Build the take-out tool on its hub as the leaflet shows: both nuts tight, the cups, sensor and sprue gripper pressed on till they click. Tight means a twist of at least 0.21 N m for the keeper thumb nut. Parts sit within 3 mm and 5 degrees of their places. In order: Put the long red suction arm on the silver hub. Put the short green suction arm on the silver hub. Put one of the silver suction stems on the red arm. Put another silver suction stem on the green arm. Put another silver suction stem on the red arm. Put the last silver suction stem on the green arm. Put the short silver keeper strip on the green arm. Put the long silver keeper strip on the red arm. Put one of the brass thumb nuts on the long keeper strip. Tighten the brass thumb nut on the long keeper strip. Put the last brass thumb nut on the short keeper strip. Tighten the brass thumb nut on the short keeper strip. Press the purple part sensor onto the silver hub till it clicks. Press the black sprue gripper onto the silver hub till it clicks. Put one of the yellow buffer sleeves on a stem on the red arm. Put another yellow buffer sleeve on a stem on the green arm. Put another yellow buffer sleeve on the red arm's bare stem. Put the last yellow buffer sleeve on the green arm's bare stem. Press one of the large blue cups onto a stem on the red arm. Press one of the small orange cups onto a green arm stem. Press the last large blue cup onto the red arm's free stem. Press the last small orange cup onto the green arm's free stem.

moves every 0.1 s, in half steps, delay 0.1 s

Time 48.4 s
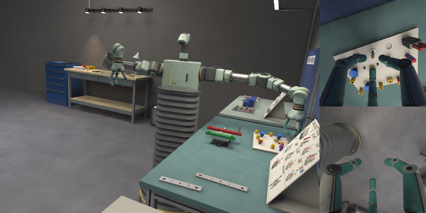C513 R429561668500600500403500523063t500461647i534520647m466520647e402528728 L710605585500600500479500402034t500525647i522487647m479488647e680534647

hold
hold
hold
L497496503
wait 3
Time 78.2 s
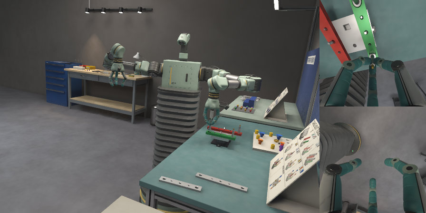C513 R428561668500600500403500523063t500461647i534520647m466520647e402528728 L583597585500600500479500402007t500511646i510494645m491495645e648537612

hold
hold
L504498502
L506498501
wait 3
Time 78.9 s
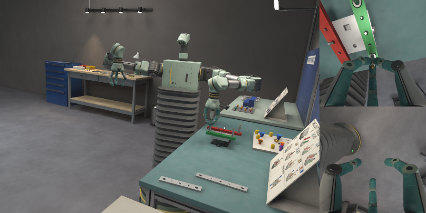C513 R428561668500600500403500523063t500461647i534520647m466520647e402528728 L584597585500600500479500402007t500511646i510494645m491495645e649537613

Li486510491m514509491
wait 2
L501500503
L500502504498500499500
L498506504
L498510504496500498500
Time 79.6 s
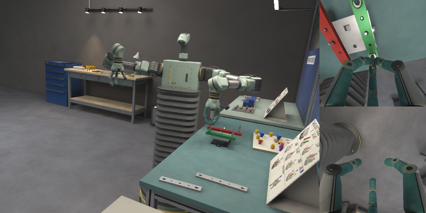C513 R428561668500600500403500523063t500461647i534520647m466520647e402528728 L584597585500600500479500402007t500511646i510494645m491495645e649537613

L499512502
L501512503496500498500
L501510503
L503510503
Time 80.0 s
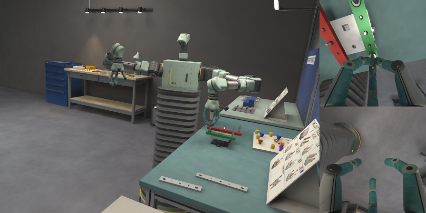C513 R428561668500600500403500523063t500461647i534520647m466520647e402528728 L583599585501600498479499402007t500511646i510494645m491495645e648538612

L503512503
L504512502
L502510501
hold
